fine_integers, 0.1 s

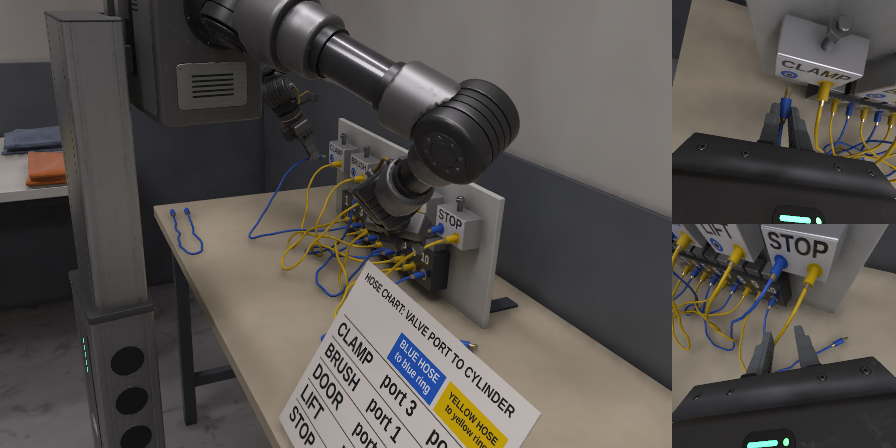R 400 -265 194, 61 35 -71, 50 -87 0, 30. L 517 345 208, 50 -5 -86, -10 -100 0, 13. Base. Camera -308 -1161 687, 48 80 -37, 86 -51 3
40048,-26517,19365,-26416,-7062,-10950,2959,51706,34516,20766,30084,-1489,8098,1325,0,0,0

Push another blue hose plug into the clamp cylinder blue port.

40009,-26544,19376,-26409,-7060,-10963,2959,52455,34454,19606,30053,-1573,8107,0,19,1,1
